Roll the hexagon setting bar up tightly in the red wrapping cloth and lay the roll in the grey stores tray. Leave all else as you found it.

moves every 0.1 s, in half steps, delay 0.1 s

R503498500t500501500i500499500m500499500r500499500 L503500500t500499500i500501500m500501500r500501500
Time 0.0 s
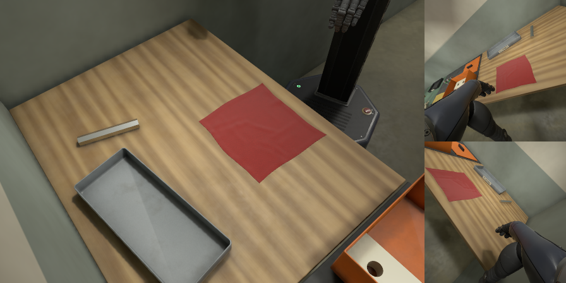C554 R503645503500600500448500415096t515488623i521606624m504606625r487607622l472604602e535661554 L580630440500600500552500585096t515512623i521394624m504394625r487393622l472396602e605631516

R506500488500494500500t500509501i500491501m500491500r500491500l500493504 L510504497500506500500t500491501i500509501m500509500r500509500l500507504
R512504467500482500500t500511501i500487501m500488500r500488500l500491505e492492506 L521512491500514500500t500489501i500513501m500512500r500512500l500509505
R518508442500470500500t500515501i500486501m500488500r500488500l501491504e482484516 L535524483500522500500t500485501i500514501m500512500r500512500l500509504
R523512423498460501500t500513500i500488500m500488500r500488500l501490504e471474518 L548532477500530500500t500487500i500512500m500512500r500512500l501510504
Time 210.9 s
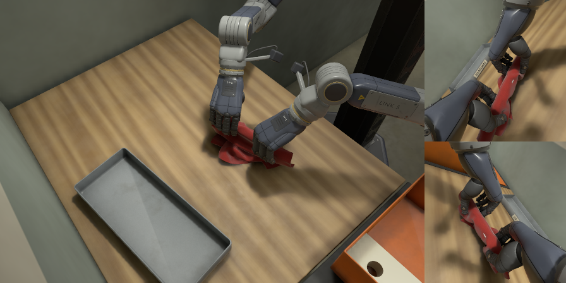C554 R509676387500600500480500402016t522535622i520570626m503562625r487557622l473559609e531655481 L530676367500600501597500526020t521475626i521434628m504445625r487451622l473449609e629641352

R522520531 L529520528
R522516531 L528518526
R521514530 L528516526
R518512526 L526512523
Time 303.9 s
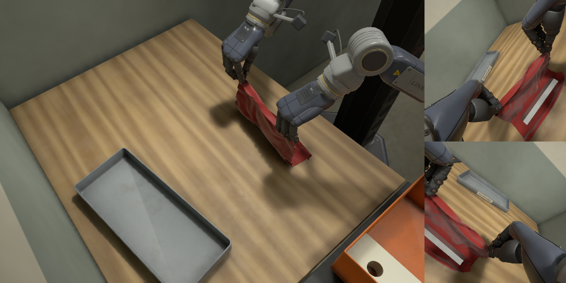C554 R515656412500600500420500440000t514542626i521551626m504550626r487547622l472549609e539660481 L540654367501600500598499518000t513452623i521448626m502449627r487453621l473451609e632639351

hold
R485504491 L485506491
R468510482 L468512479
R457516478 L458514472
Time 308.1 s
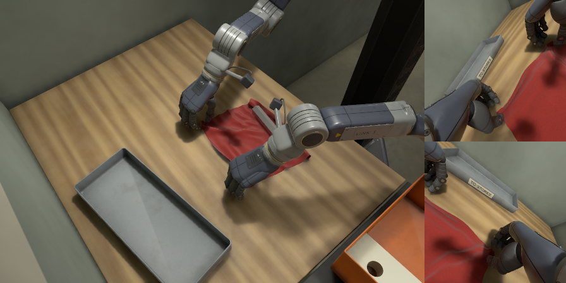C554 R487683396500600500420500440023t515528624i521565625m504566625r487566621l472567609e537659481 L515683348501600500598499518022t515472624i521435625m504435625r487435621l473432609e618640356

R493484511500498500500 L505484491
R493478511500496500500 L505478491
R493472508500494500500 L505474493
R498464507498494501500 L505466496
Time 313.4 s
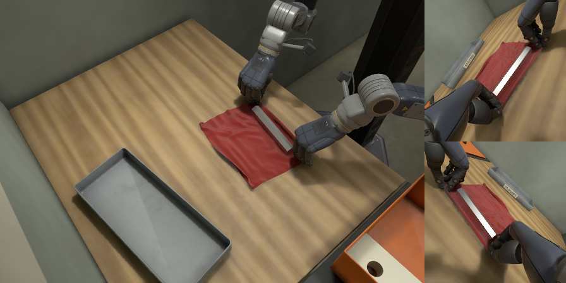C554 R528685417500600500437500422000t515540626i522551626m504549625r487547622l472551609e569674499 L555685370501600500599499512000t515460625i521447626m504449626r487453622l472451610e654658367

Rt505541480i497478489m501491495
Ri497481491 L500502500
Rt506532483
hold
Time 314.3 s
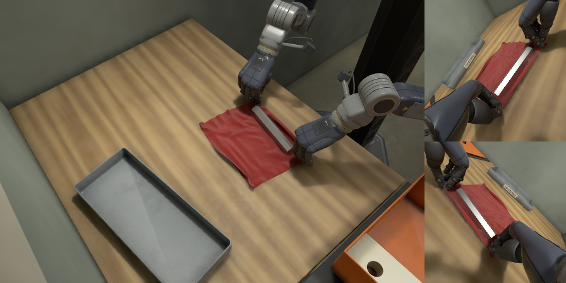C554 R527684417500600500437500422000t513550624i522548625m503547624r487547622l473549609e568674499 L555683370501600500599499512000t516460625i522449626m505450626r487453622l472452610e654657366

R495478497 L494478499
R495482497 L493480498
R496490498 L496488498
R498496501t502494501i499503501m501503501r500504500l500504500
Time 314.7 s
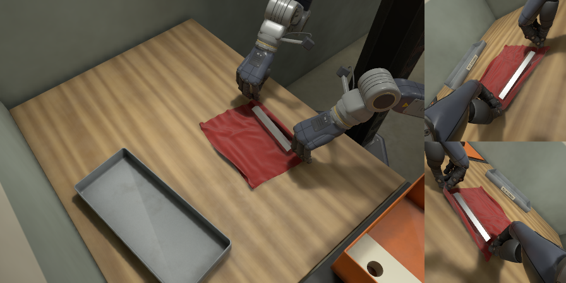C554 R526679416500600500437500422000t513550624i522548625m503547624r487547622l473549609e563673497 L553679369501600500599499512000t516460625i522449626m505450626r487453622l472452610e651655363

L501498502
hold
Rt502498500i499498499
Rt502501499i500497499m499501501
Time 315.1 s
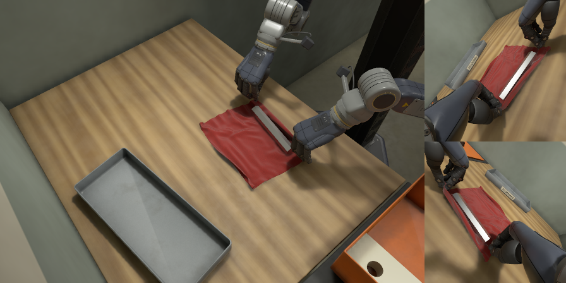C554 R526679416500600500437500422000t513547624i521551626m504548625r487551622l473553609e563673497 L553679369501600500599499512000t516460625i522448626m505450626r487453622l472452610e651655363

Rt502500499m499502501
Rt502498500i500499500m499503501
R504500502498500501500t502496500i501502500m499505501r500502500l500501500
R507502505498500504500t501489501i501508501m498510502r500507500l499507501
R509504508497500505500t501483501i502514502m499516503r500511500l500508500
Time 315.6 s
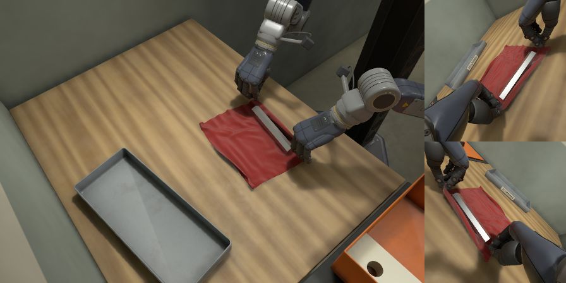C554 R526679416500600500437500422000t513546623i522551626m503549624r487551622l473553609e563673497 L553679369501600500599499512000t516460625i522449626m505450626r487453622l472452610e651655363

R511506507497500505500t501483500i501516501m499513501r501507499l500510500
R509508505498500504500t500490500i500513500m500508500r500508500l500508500
R505508503t500496500i499508499m501503499l500506500
R502508503498500501500i499502499
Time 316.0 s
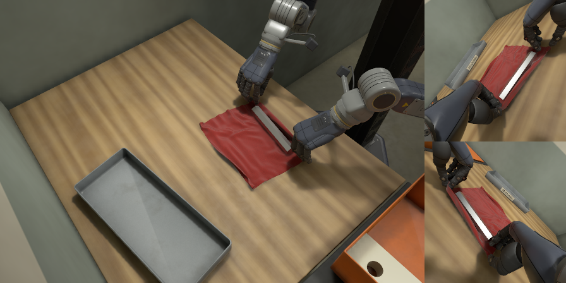C554 R527681417496600498437496422020t514529623i523563627m502565627r488561621l472564609e569674499 L553679369501600500599499512000t516460625i522448626m505450626r487453622l472452610e651655363

R502508503
R501508502t501501501i499498499m501500500
R501508502
R501508502
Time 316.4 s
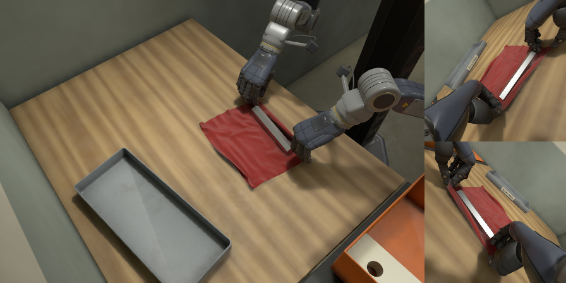C554 R528683418496600497437495422022t514528624i522565626m503565626r487565622l472567609e572675500 L553679369501600500599499512000t516460625i522448626m505450626r487453622l472452610e651655363

R500508503t500501500m501499499
R500506503
hold
hold
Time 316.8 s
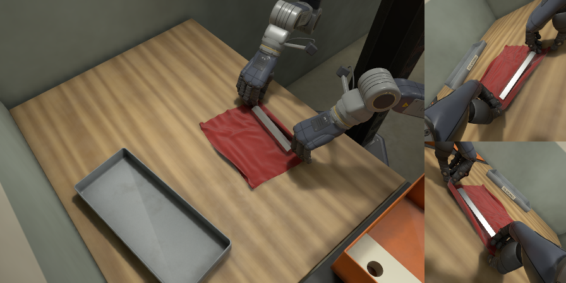C554 R528685418496600497437495422021t515529624i521565626m504565625r487565622l472567609e574675500 L553679369501600500599499512000t516460625i522448626m505450626r487453622l472452610e651655363

hold
R501502502
hold
R501504502
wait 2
Rt500504500i500493499m500496500r500495500l500495500
hold
Rm500496500r500495500l500495500
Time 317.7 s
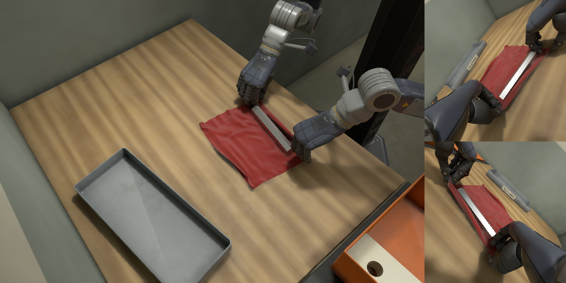C554 R528685418496600497437495422017t515530624i521561625m504563625r487563622l472564609e574675500 L553679369501600500599499512000t516460625i522448626m505450626r487453622l472452610e651655363

Rt500505500i500496500m500495500r500495500l500495500
R500502500i500496500r500495500l500495500
Rt500506500m500495500r500495500l500495500
Rt500506500i500496500m500495500r500495500l500495500
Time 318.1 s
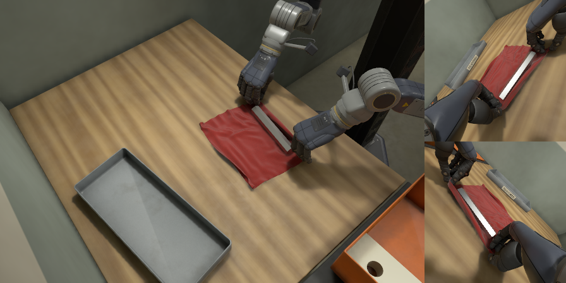C554 R528685418496600497437495422008t515533625i521556625m504557625r487556622l472558609e574675500 L553679369501600500599499512000t516460625i522448626m505450626r487453622l472452610e651655363

R501504502t501506499i500496500m500495500r500495500l501495500
Rt501507499i500496500m500495500r500494500l501495500
Rt501507500i500495500m500495500r500494500l501494500
Ri500496499m500495500l500496500
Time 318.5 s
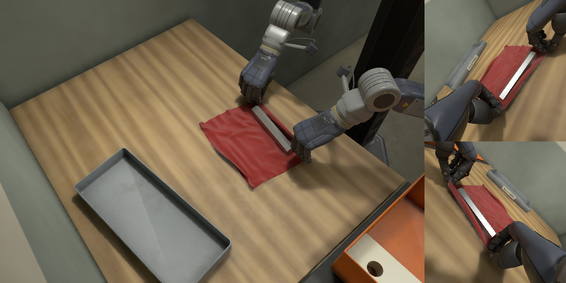C554 R528685418496600497437495422000t515538625i521552625m504551625r487550622l473552609e574675500 L553679369501600500599499512000t516460625i522448626m505450626r487453622l472452610e651655363

Rt500507500i500495499m500495500
Rt500509499
Rt501513496i499495498m500496498
Rt503527489i498486494m500492495
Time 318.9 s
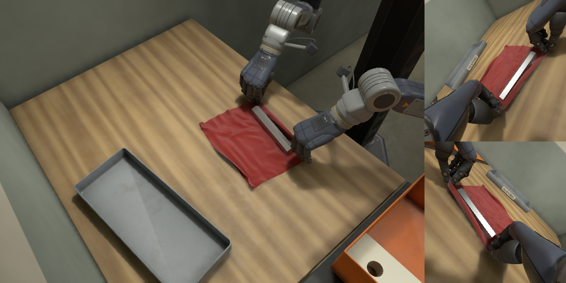C554 R528684418496600497437495422000t515539626i522550626m504549627r487547622l472549609e574675500 L553679369501600500599499512000t516460625i522448626m505450626r487453622l472452610e651655363

Rt504540481i497480490m501489493
R500506503t504541481i495479490m501489494
R500504503t504535482i494484492
R500504503
